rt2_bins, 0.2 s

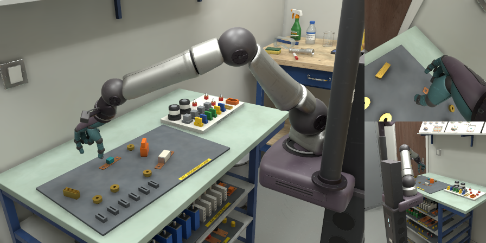R 582 427 110, 0 0 -100, 99 16 0, 39, tips 15 9 124, 15 84 126, 6 43 74, -10 40 66, -21 39 60. Base. Camera -256 1037 654, 56 -72 -41, -80 -60 -4

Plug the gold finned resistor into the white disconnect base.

0 124 165 121 128 128 131 150 128 128 128 128 128 128 128 128 128 128 128 128 128 128 128 128 128 128
